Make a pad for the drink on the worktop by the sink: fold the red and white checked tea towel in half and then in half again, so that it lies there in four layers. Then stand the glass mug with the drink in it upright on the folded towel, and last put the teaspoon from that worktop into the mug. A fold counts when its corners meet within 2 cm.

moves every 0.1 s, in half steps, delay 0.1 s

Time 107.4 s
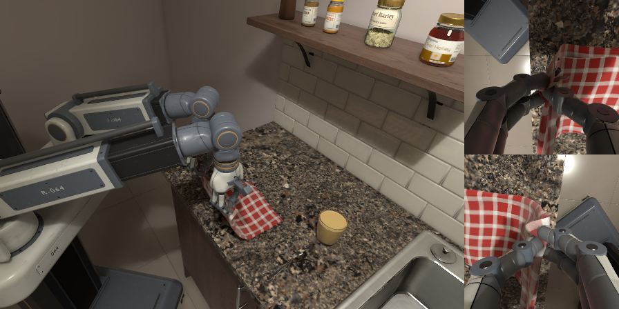C538 R500648378504600502427504432000t500493646i512503647m488505646e474592372 L477648414489599506585506553000t500508644i512499645m488498646e460594416

R496510495 L495510497501500503500
R492526493 L491526495499500506500
R489542492 L489544492500500509500
R486554492 L489556492501500510500
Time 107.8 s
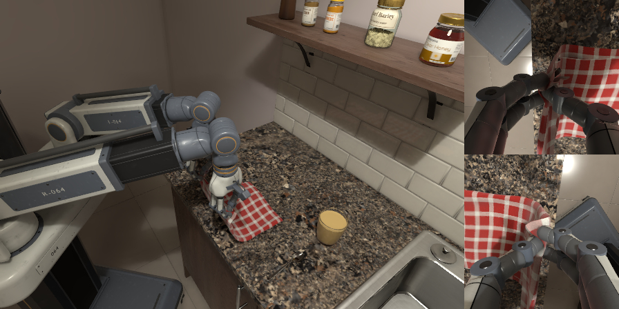C538 R499654377504600502427504432000t500493646i512503647m488505646e472596371 L476654413485599506584509553000t500508644i512499645m488498646e461598415

R495560497502500496500 L496562498504500505500
R507560504504500493500 L506560506505500498500
R522552514506500489500 L521552516507500492500
R537542525508500486500 L536544526508500486500
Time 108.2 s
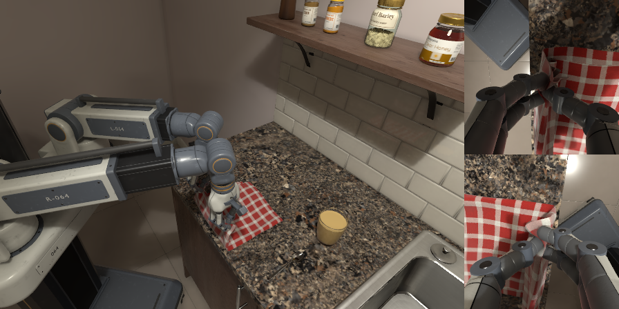C538 R500667378508600505427509432000t500493646i512503647m488505646e471607371 L478666414485598510584507553000t500508644i512499645m488498646e463608414

R549528531511500483500 L548530533510502478500
R556518535513500480500 L553520536512502474500
R555510537513500480500 L552514538513502473500
R553508536513500480500 L552510538513502473500
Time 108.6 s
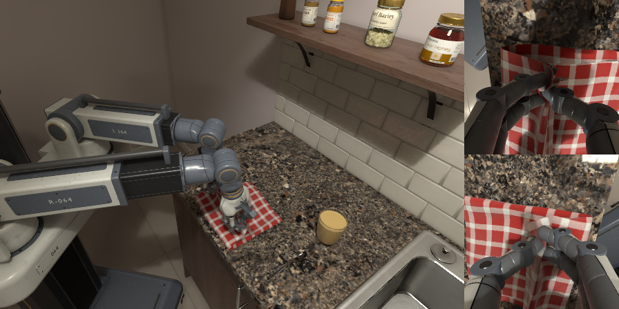C538 R512672386521597513430524433000t500493646i512503647m488505646e475613373 L489672421502598518585489552000t500508644i512499645m488498646e464612416

R552506535512500482500 L551506537512502474500
R549504531511500481500 L547506535511502476500
R540502526509500484500 L539504528509502480500
R530502521508500489500 L527502522507502483500
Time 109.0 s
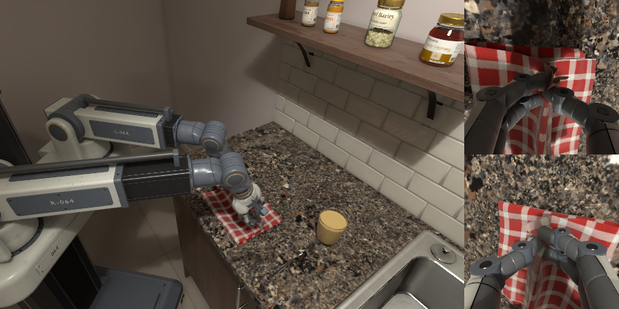C538 R523674393532592520433537436000t500493646i512503647m488505646e478617375 L500674428518595524582472549000t500508643i512499645m488498646e464615418

R517500511 L514500512
R504496505502500496500
L499498502
hold
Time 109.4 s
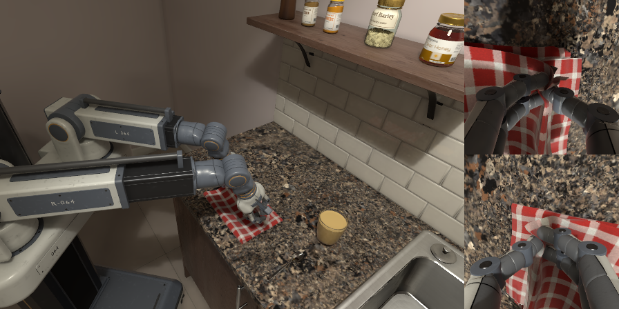C538 R525674394535591522435541436000t500493646i512503647m488505646e479618375 L502674430522594526581468549000t500508643i512499645m488498646e464616419

hold
hold
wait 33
R512502507499500502500 L509504509498500499500
R525508516498500504500 L520510518497500496500
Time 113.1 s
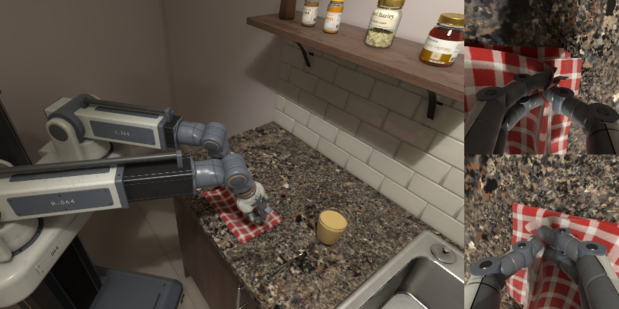C538 R526674395535591522434540436000t500493646i512503647m488505646e480618376 L503675430522594525581468549000t500508643i512499645m488498646e465616420

R533512523498500504500 L526512523497500496500
R533512523498500504500 L528512524495500497500
R530512521495500504500 L525514521495502497500
R524514515494500506500 L518516517495502497500
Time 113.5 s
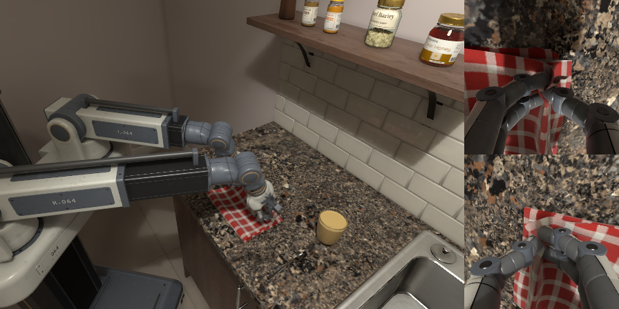C538 R533678400531593520433537435000t500493646i512503647m488505646e489619381 L509678435524595522581468549000t500508643i512499645m488498646e469619424

R511516508496500507500 L507516508494500499500
R500516500496500507500 L497514501494500499500
R492516493494500506500 L490514497494500499500
R490514493495500504500 L487512495496500500500
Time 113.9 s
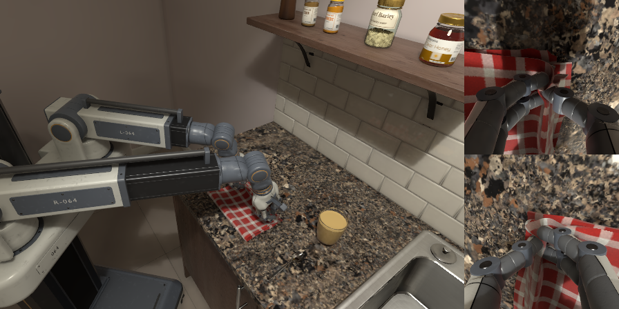C538 R534682401526595517431531434000t500493646i512503647m488505646e493622384 L509682435525595518581470551000t500508643i512500645m488498646e469621427

R493506496498500504500 L490506497
R497500496
R499498497
hold
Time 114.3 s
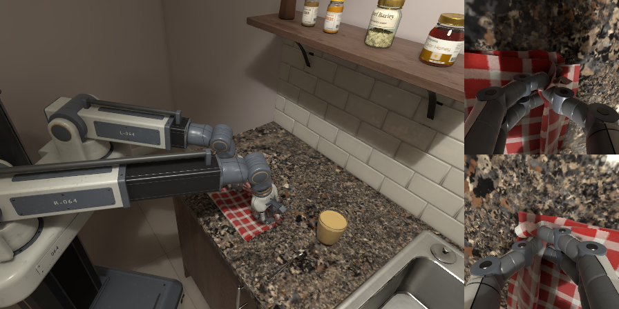C538 R533683400525596516431529434000t500493646i512503647m488505646e494622384 L508683435525595517581470551000t500508643i512500645m488498646e469622427

hold
hold
hold
hold
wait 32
